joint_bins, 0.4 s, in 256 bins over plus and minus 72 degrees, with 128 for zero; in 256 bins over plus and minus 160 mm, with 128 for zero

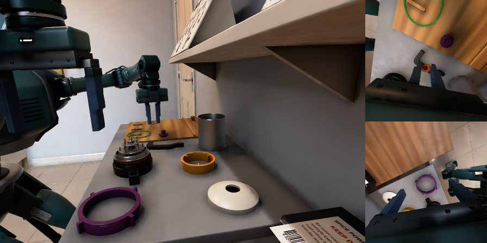R joints 152 77 -120 109 -67 115 136, 331 -394 219, 0 0 -100, -98 21 0, 110. L joints 95 25 -82 91 -84 100 -11, 471 75 99, 0 -1 -100, 98 21 0, 22. Torso joints 267. Base. Camera 466 -706 286, 14 96 -25, 99 -16 -4

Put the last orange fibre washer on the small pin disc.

128 128 128 128 128 128 128 255 135 104 129 120 134 129 128 38 127 128 128 128
